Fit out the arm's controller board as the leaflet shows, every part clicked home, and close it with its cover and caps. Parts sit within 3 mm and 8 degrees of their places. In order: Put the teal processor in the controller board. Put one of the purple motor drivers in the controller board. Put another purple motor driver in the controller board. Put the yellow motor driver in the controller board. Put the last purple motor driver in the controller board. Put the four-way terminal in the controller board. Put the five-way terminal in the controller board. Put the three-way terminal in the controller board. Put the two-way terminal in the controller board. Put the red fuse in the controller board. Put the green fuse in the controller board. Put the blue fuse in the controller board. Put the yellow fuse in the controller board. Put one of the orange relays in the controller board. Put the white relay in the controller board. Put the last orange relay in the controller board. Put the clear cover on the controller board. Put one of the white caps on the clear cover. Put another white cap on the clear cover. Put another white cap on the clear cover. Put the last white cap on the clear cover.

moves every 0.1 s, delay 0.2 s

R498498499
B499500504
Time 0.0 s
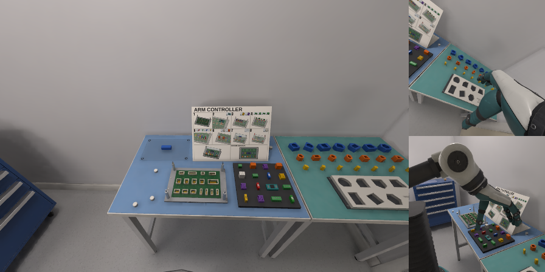C540 R665582307500600500518500598096t515488623i521606624m504606625r487607622l472604602e626554214 E510537

B495501513
B490502525
B486502537
B482502548
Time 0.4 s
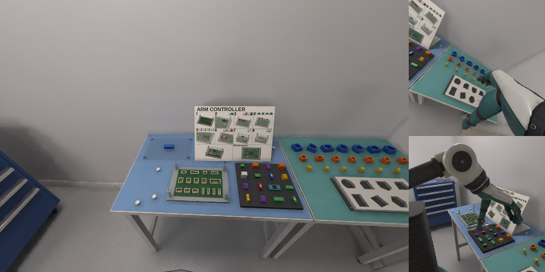C540 R665582307499600500518500598096t515488623i521606624m504606625r487607622l472604602e625555213 E510537

B479503558
R499499498 B476503566
B474503571
B472503574
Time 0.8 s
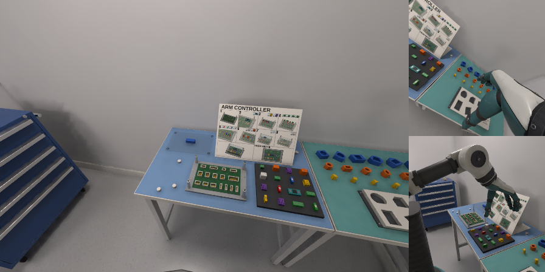C540 R665582307500600500518500598096t515488623i521606624m504606625r487607622l472604602e626554212 E510537

B472503574
B473503574
B474503570
B476503564
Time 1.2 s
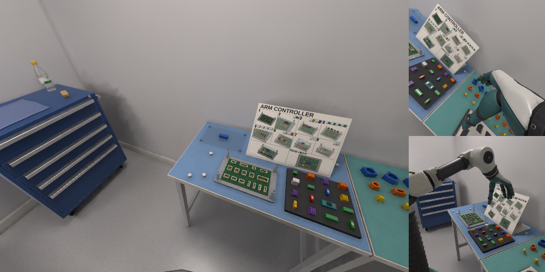C540 R666582307500600500518500598096t515488623i521606624m504606625r487607622l472604602e626555212 E510537

B479503557
B483503547
B487502535
B491501523
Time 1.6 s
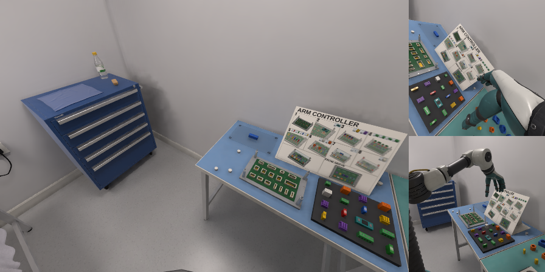C540 R666582307500600500518500598096t515488623i521606624m504606625r487607622l472604602e626555213 E510537

B496501511
hold
hold
hold
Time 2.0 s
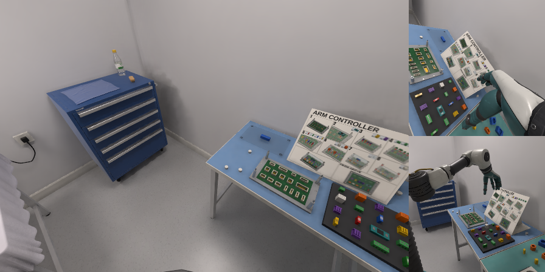C540 R666582307500600500518500598096t515488623i521606624m504606625r487607622l472604602e626555215 E510537

hold
hold
E495500
E474502
E443504
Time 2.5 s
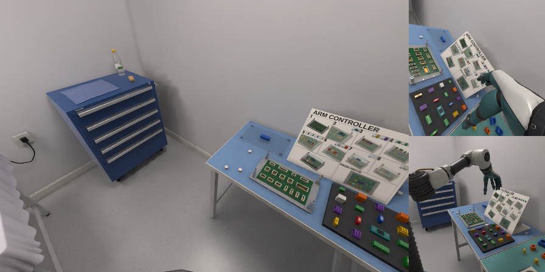C540 R665582307500600500518500598096t515488623i521606624m504606625r487607622l472604602e626555214 E510537

E409505
E385507
E375507
E384507
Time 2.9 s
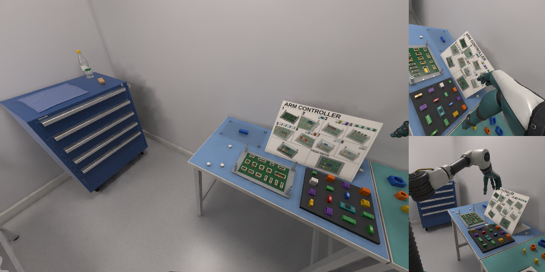C541 R647582338500600500499500600096t515488623i521606624m504606625r487607622l472604602e626555239 E499538

E408505
E444503
hold
hold
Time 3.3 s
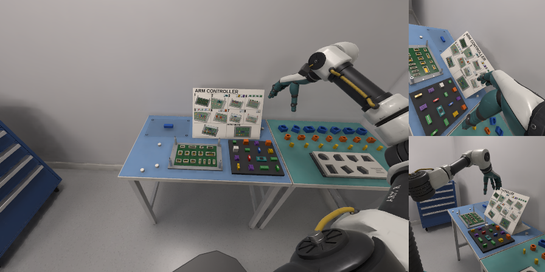C542 R575581396500600500450500587096t515488623i521606624m504606625r487607622l472604602e604554300 E469540

hold
hold
hold
hold
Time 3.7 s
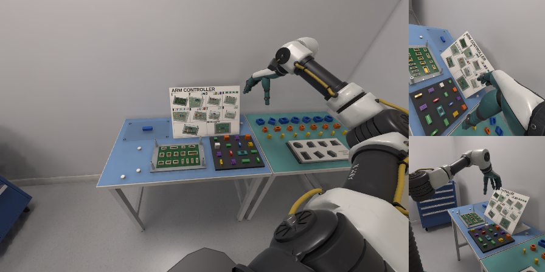C542 R559581402500600500442500582096t515488623i521606624m504606625r487607622l472604602e597554309 E464540

hold
Rr500499500
Ri501500500m501500500r500480501l501492504
Ri502500500m502500500r501448487l503463506
Ri502500500r502437457l507439486
Rr502458447l506446460
Rr502486461l505473456
Rr501499487l501496474
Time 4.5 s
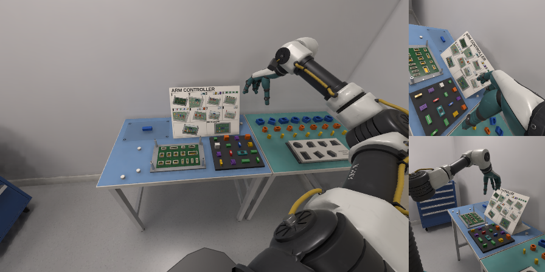C542 R559581402500600500442500582096t515488623i523605624m506606625r488554607l474565607e597554309 E464540

Rr500500498l500500491
Rt500505501i501493501m500494500r500500497l500501494
R499500498t500512501i501485501m500488500
R499503499500501500500t500513501i500486501m500488500
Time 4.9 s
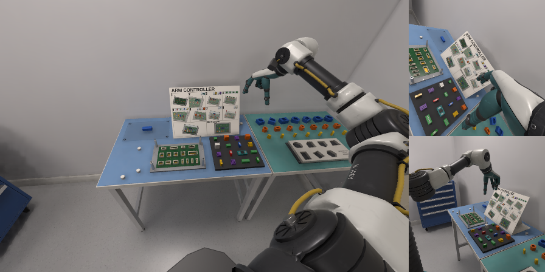C542 R559581402500600500442500582096t515488623i523606624m506606625r490540570l479539564e597554309 E464540

R498508500499502500500t500513500i500489500m500488500
R497513500499503500500t500512500i500489500m500488500e500501500
R495520501499504500500t500513500i500489500m500488500
R495523501499505500500t500513500i500489500m501488500
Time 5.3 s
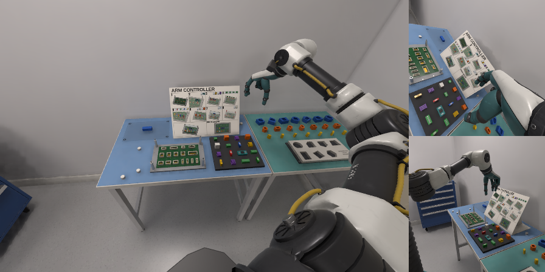C542 R559583402500600499443501582074t515502624i524590626m506593625r490540566l479539559e597555309 E464540

R494529500498506501500t500505500i500499500m500498500
R495531500498506501500t501518497i499492498m500492498r500500498l500500498
R495532500498506501500t500499500i500498500m500499500r500500499l501500500
R496531500498507501500t501514498i499490499m500490499r500500498l500500499
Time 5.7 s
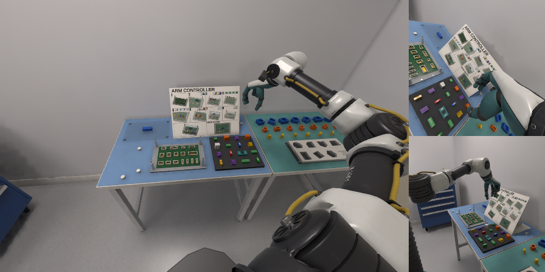C542 R557593403499600497449502586048t515516624i524578626m506579625r490540566l479539559e597557309 E464540

R496532499499507500500t499495501i500501501m500499501r500500501l500500501
R497532497499507500500
R497532495499507500500
R498532495499508500500
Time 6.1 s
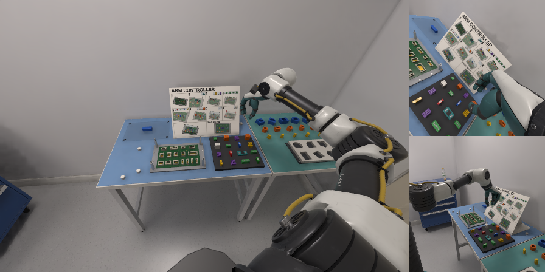C542 R555607404497600494457504590031t516526623i523571625m506573625r490540565l479539558e596567309 E464540

R499533494500508499500
R501532493500508499500
R502531492500508499500
R503531492501508499500
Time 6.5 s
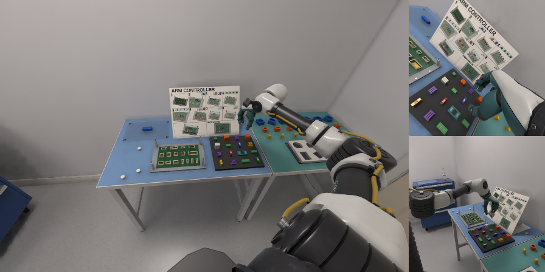C542 R554621402497600493467506594041t515519624i523575626m506575625r490540566l478539559e595574308 E464540

R504531492502508499500
R505530491502508499500
R505528489502507499500
R505526488503507498500
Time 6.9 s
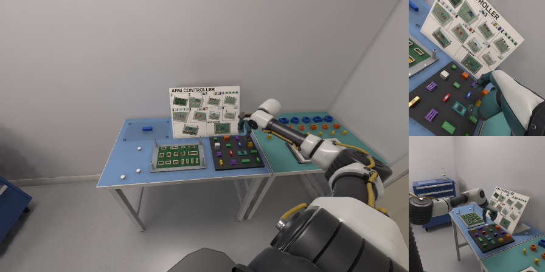C542 R556635400497600494478505597041t515519624i523575626m506575625r490540566l478539559e596581304 E464540

R505521490503506498500
R505516492503504498500
R505509494502503499500
R503505496
